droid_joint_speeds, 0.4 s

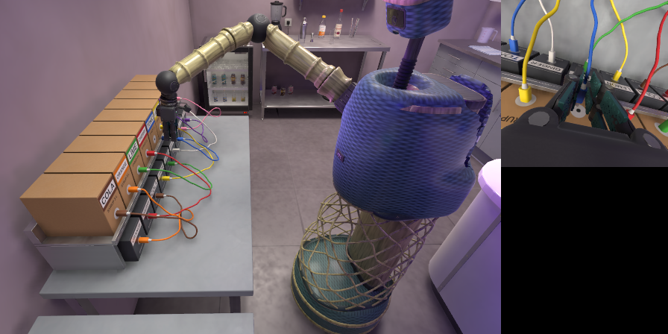R joints 126 35 46 89 -64 -67 47, 855 -248 1043, 12 -1 -99, 14 99 0, 15. Torso joints 616. Base. Camera 673 779 1637, -12 -78 -61, -99 15 1

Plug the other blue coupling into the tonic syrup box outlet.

[-0.04, -0.05, 0.01, -0.09, 0.03, 0.00, -0.04, 1.00, 0.000, 0.000, 0.000, 0.000]
